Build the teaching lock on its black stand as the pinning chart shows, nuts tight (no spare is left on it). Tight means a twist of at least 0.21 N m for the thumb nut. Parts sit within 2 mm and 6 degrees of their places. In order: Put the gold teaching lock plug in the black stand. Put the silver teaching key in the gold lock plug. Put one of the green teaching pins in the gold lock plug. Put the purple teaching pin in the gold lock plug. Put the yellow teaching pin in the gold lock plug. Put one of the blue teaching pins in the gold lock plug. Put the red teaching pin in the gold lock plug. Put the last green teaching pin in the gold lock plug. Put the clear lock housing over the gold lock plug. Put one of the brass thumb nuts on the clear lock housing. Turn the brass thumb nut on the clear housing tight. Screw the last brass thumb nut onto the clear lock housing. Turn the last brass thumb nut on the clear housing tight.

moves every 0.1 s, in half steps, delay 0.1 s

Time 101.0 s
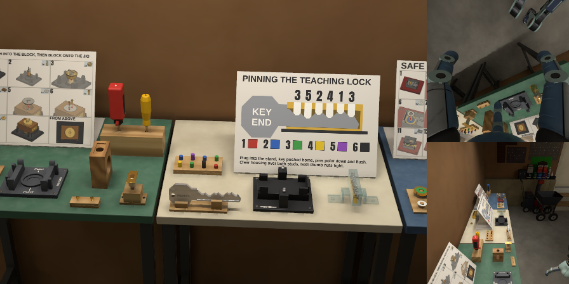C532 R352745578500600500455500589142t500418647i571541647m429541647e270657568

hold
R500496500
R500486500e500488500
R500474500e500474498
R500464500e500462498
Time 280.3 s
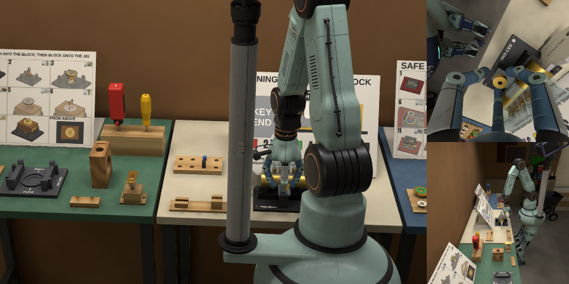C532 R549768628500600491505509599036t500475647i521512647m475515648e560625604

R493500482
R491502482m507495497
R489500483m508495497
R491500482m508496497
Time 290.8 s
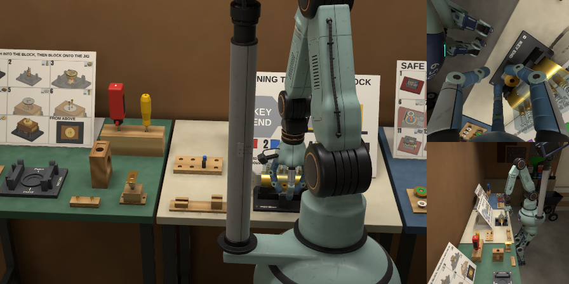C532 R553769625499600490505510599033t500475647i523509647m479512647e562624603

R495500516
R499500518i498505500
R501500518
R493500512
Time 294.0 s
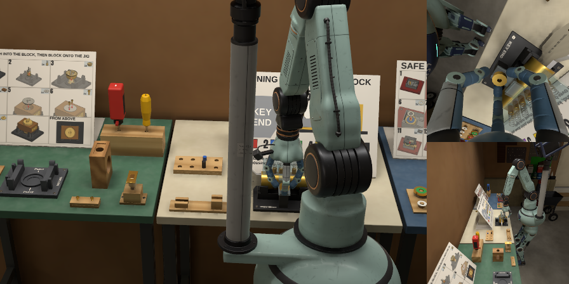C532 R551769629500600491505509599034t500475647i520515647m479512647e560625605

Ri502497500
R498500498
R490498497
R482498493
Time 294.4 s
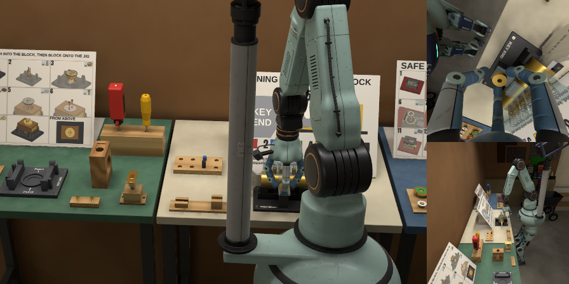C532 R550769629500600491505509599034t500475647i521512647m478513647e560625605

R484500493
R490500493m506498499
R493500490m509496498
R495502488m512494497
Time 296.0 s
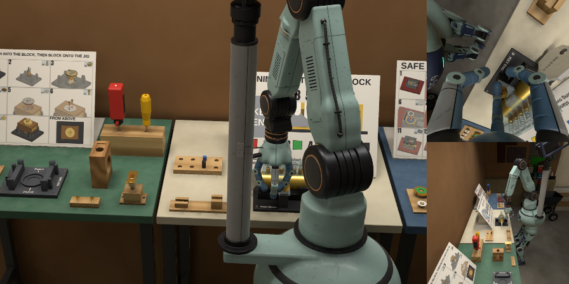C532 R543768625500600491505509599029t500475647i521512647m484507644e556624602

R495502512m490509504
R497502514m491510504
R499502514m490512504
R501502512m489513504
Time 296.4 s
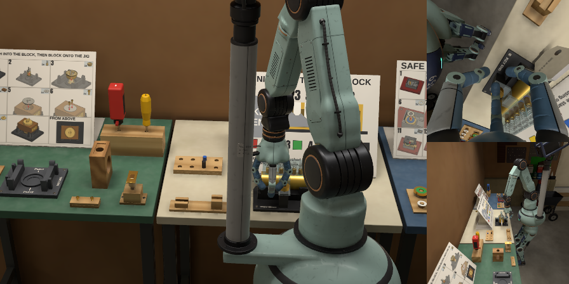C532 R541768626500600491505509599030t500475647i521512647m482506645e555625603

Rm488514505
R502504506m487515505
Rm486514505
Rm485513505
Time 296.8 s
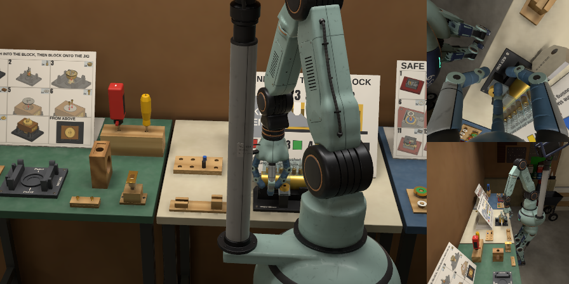C532 R541767628500600491505509599031t500475647i521512647m483512645e555625603

Rm484511504
Rm484509504
Rm484508504
hold
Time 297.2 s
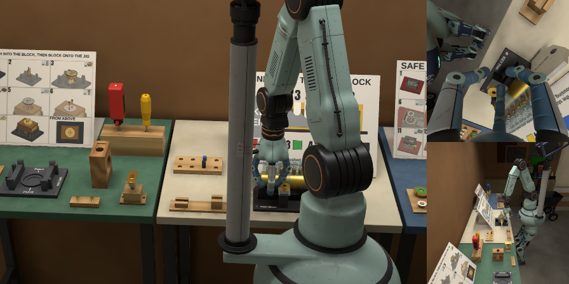C532 R541767628500600491505509599035t500475647i521512647m481518646e555625603

hold
Rm485503503
Rm485502503
Rm485501503
R494504498m485499503
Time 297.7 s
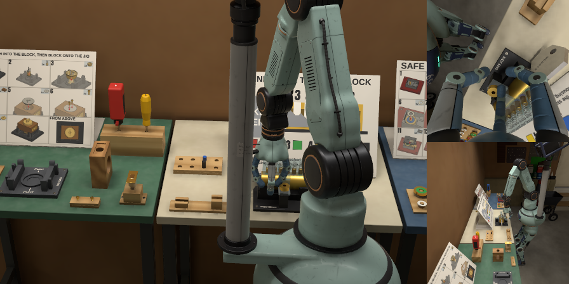C532 R541767628500600491505509600036t500475647i521512647m481520647e555625603

R482506495m485498503
R487506483m487497502
R498506470m491494501
R514504465m495491500
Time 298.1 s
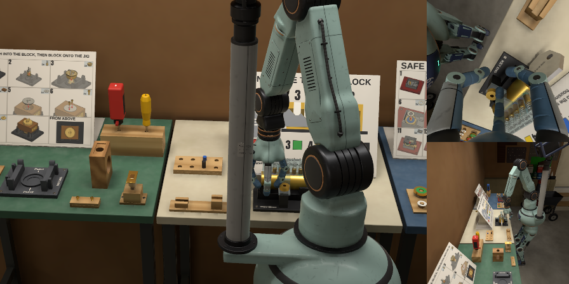C532 R538768627500600492505508600041t500475647i521512647m472522649e554625603

R528504468m495490500
R535504482m493491500
R536504496m495495500
R534502502m505499499
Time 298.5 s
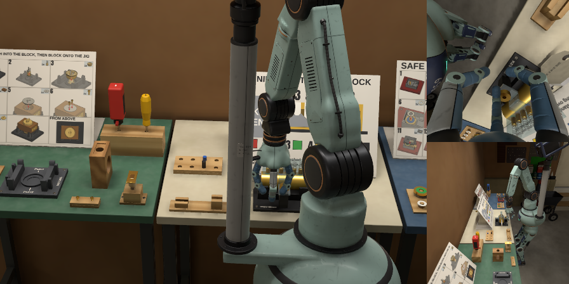C532 R543768621500600491505509600038t500475647i521512647m470512648e556624601

R534502502m508502499
R532500502m508503499
R532500504
R525500509
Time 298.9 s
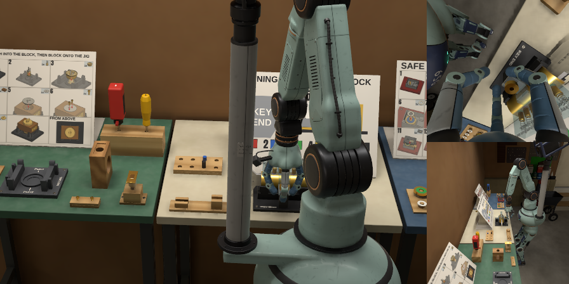C532 R550769622499600491505509599035t500475647i521512647m476512647e560624602

R515500513
R505500512
R497500510
R495500510i499503500
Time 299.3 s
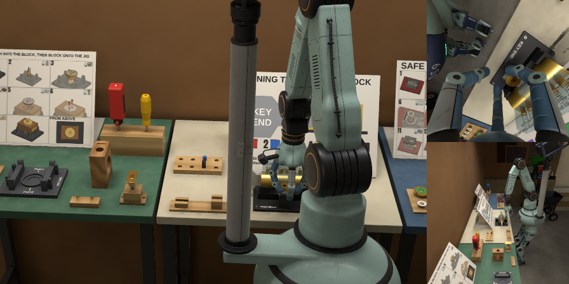C532 R553768624499600491505509599034t500475647i522510647m478513647e562624603

R495500510i499504500
R497500512i498505500
R499500514i498506500
R499500514
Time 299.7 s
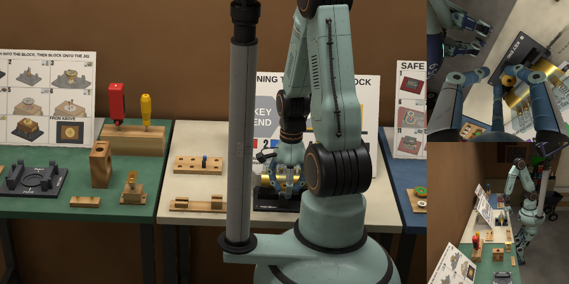C532 R552768626500600490505510599034t500475647i523509646m478513647e561624603

R501500514i497506500
R503500510i496506500
Ri495506500
Ri494505500
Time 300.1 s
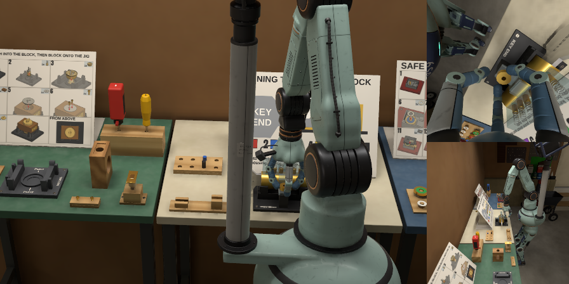C532 R552768628500600491505509599036t500475647i525512647m478513647e561625604

Ri493503499
hold
Ri493500498
Ri493499498
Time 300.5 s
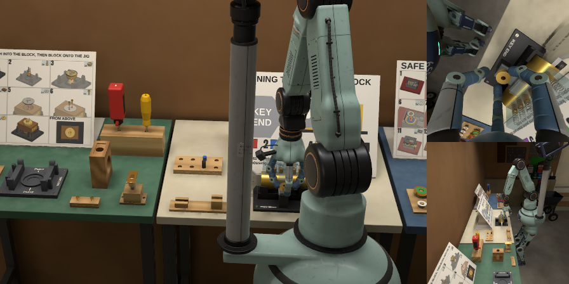C532 R552768628499600491505509599037t500475647i524516648m478513647e561625604

hold
R496502502i492498498
R488502505i492497497
R482500503
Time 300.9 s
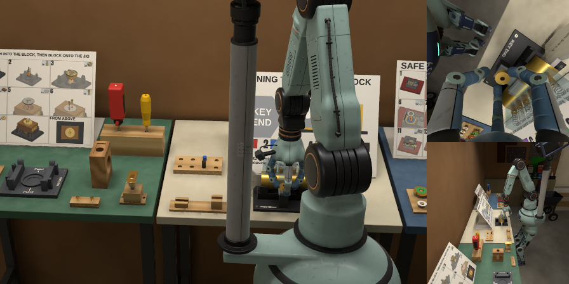C532 R552769629499600491505509599035t500475647i521515647m478513647e561625605

R480500497i496498498
R484500495i502499501
R492500492i505499502m505499499
R495500490m508497498
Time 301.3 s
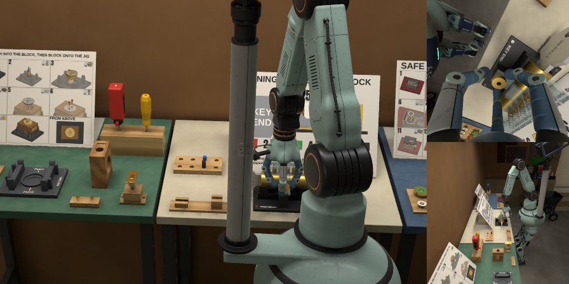C532 R548768629500600491505509599036t500475647i517512645m472515648e559625604

R495502488m510496498
R495502488m511494497
R493500488m513493496
R491502488m514493496
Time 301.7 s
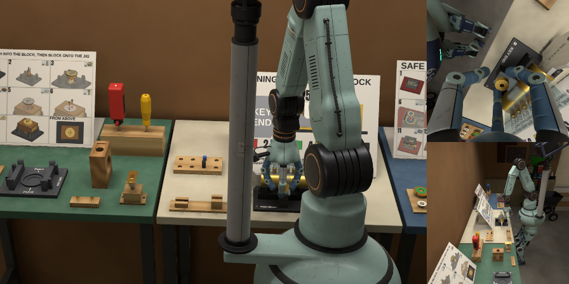C532 R548768627500600491505509599039t500475647i521512647m471516648e559625604

R489502489m516494495
R490500493m517495495
R488500495m516497495
R492500492m513499496
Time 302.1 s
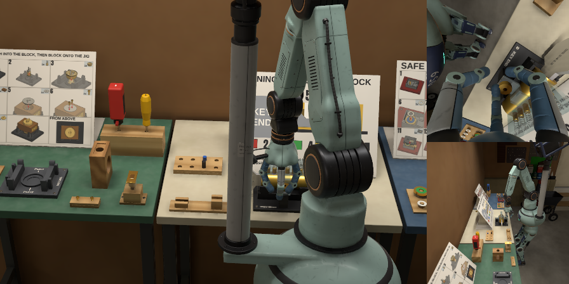C532 R547768624500600491505509599032t500475647i521512647m479508646e558624603

R499500488m509502497
R512500491m505504499
R524500495m497504502
R530500498m491503504
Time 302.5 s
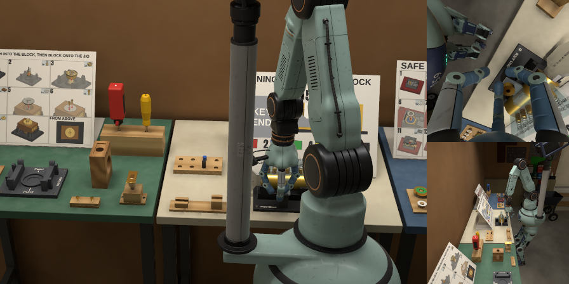C532 R548768622500600491505509599026t500475647i521512647m489509643e558624602

R530500500m490503504
R524500507m493502502
R515500511
R505500512
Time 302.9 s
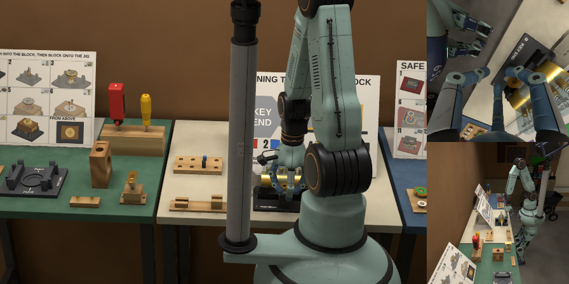C532 R553768623499600491505509599033t500475647i521511647m480512647e561624602

R499500512i500502500
R497500512
R495500512i499505500
R497500512
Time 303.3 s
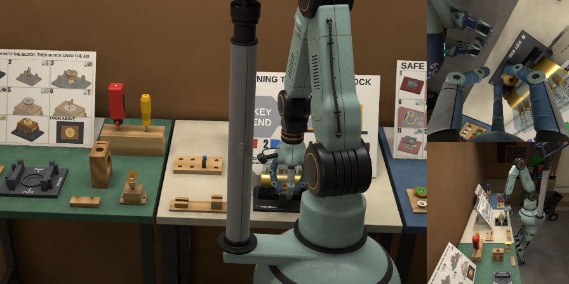C532 R553768625500600490505510599033t500475647i523508647m479513647e562624603

R499500514i499506500
R501500516i498507500
R501500514
R503500510
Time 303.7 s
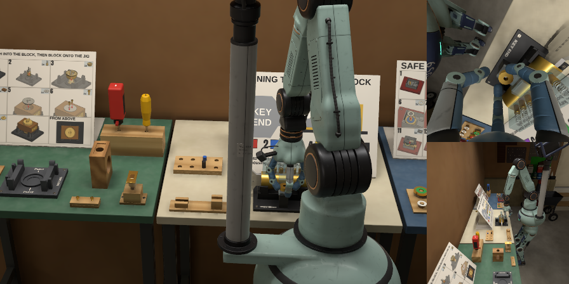C532 R553768628500600491505509599036t500475647i526510647m479513647e561625604

R502500508i493506499
R494502506i492505499
R484502503i491504499
R478500499i493501499
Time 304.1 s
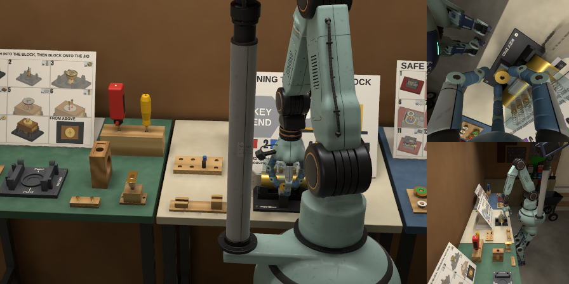C532 R552769629500600491505509599036t500475647i522516647m479513647e561625605

R478500497i498498499
R484500497i502496500
R492500494i504496500m505498499
R495502490m508497499
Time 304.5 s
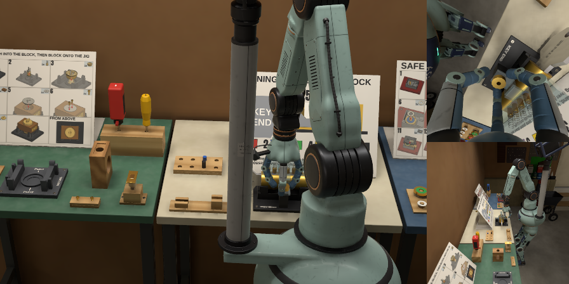C532 R548768629500600491505509599038t500475647i519514646m472515648e559625605

R495502488m510496498
R493502486m511495497
R493502486m513494496
R491502488m515494496
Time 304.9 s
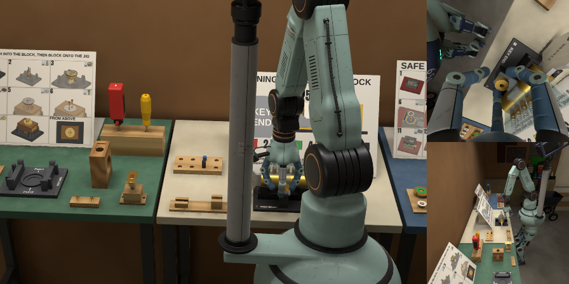C532 R548768626500600491505509599039t500475647i521513646m470515648e559625604

R489502491m517495495
R490500493m517496495
R490500495m516498495
R492500494
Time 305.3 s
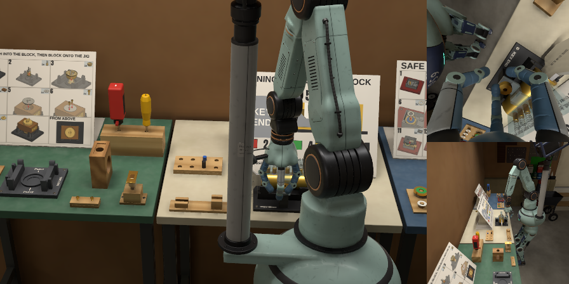C532 R547769624500600491505509599032t500475647i522513646m479507645e558624603

R497500490m509503498
R511500489m504505500
R526502495m500505501
R532500498m492503503
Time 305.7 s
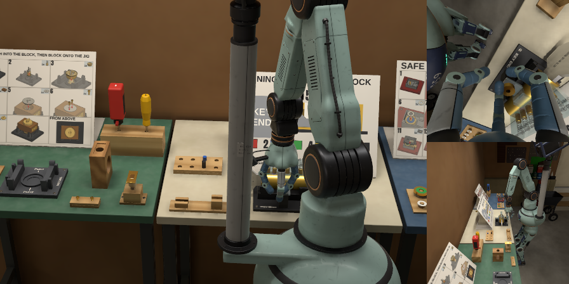C532 R548769622500600491505509599027t500475647i522513646m489510643e558624602

R532500500m490502503
R524500507
R515500513
R505500514m498500501
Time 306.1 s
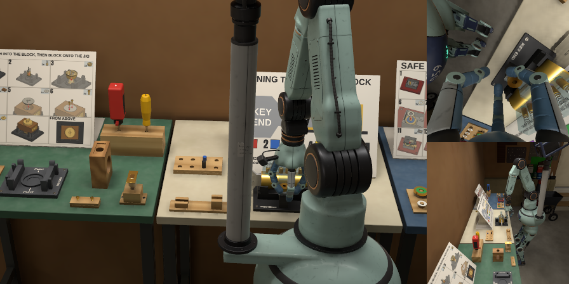C532 R553769623499600491505509599033t500475647i522512646m480512646e561624602

R497500510
R495500510i498503501
R495500512i498504501
R495500514i498505501
